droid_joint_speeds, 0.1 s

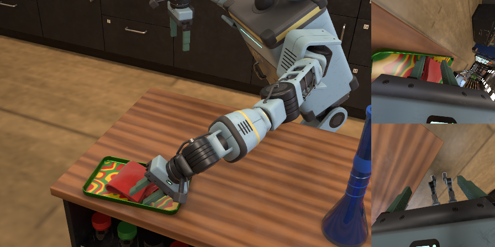R joints 152 7 -88 80 -61 100 -104, 459 20 205, 0 0 -100, 0 -100 0, 110. L joints -51 135 65 29 -33 53 34, 751 528 34, 67 -29 -69, 62 -29 73, 38. Torso joints 342. Camera 965 1403 891, -29 -76 -57, -94 35 1

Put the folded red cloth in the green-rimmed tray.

[0.00, 0.00, 0.00, 0.00, 0.00, 0.00, 0.00, 0.00, 0.03, 0.01, -0.02, 0.00, -0.02, -0.01, 0.00, 0.65, 0.000]
